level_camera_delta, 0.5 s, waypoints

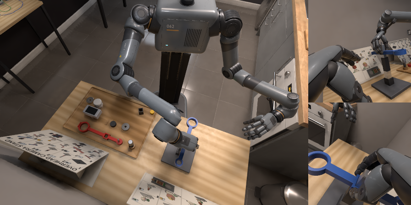R 162 751 233, 9 97 22, 93 0 -37, 28, tips 17 22 123, 25 67 125, 6 66 124, -14 43 56. L 473 768 310, -74 67 -9, 47 60 64, 96, tips 17 13 122, 29 -106 123, 6 -107 125, -18 -107 121. Base. Camera 976, 1 86 51, 100 -1 0

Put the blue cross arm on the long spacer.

R501518500500500500485t501527492i499486496m500488495r500500500 L500500500 B500500500
